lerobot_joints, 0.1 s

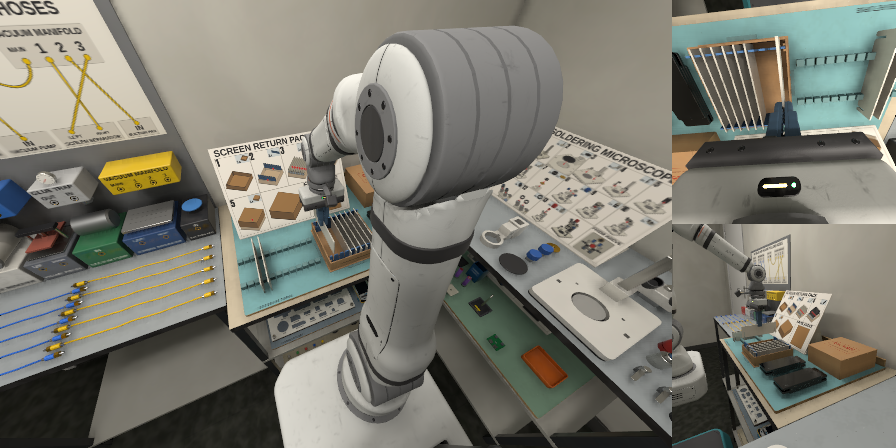R joints 4 2 123 1 55 -4, 436 -25 144, 0 1 -100, 0 100 1, 2. Torso joints 380. Base. Head -23 46. Camera -2 119 612, 64 -27 -72, -39 -92 0
{"j1.pos": 4.2, "j2.pos": 2.1, "j3.pos": 123.0, "j4.pos": 0.8, "j5.pos": 55.0, "j6.pos": -4.5, "grip.pos": 2, "t1.pos": 380.0, "forward.pos": 0.0, "left.pos": 0.0, "turn_left.pos": 0.0, "pan.pos": -22.9, "tilt.pos": 46.4}

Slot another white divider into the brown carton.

{"j1.pos": 8.3, "j2.pos": 2.8, "j3.pos": 122.9, "j4.pos": 0.1, "j5.pos": 54.3, "j6.pos": -8.2, "grip.pos": 0, "t1.pos": 380.0, "forward.pos": 0.0, "left.pos": 0.0, "turn_left.pos": 0.0, "pan.pos": -22.9, "tilt.pos": 46.4}
